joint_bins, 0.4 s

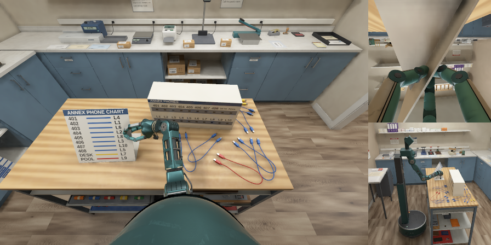R joints -9 22 89 45 -69 -124, 524 286 147, -13 97 -22, -87 -1 49, 0, tips 0 -10 153, 6 4 152, -6 4 151. Torso joints 740. Base. Head 0 50. Camera 106 -1 731, 64 0 -77, 0 -100 0

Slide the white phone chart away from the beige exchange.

128 128 128 128 128 128 12 127 108 139 140 139 136 114 137 136 128 128 128 128 128 128
